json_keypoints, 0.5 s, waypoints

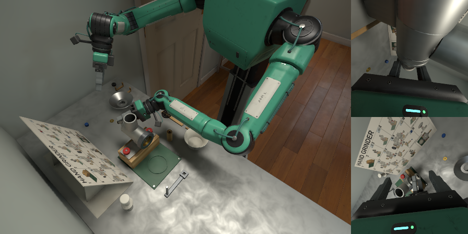R 674 -139 344, 40 22 -89, -34 -87 -37, 93. L 651 -75 160, 92 -25 -31, 34 9 94, 35. Base. Camera 788 507 864, -38 -51 -77, -81 58 2
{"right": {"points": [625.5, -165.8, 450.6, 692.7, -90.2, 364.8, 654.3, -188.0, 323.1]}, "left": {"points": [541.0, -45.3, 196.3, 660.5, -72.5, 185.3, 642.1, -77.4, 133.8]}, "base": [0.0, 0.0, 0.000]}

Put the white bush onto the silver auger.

{"right": {"points": [625.2, -165.0, 450.9, 692.5, -89.5, 365.0, 654.2, -187.3, 323.4]}, "left": {"points": [538.7, -40.3, 195.9, 660.3, -65.9, 190.1, 638.4, -71.3, 128.2]}}
